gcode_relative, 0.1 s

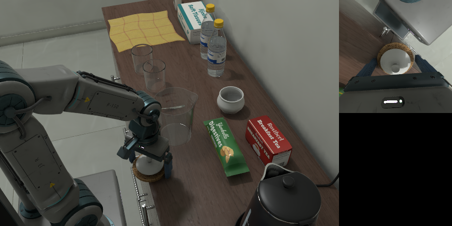R 271 118 833, 0 0 -100, -71 70 1, 110. Camera 198 -484 1621, 16 70 -70, 96 -26 -4

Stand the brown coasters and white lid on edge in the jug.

G91 G1 X-0.1 Y0.2 Z2.0 A-0.4 B-0.6 C0.0 S109.6
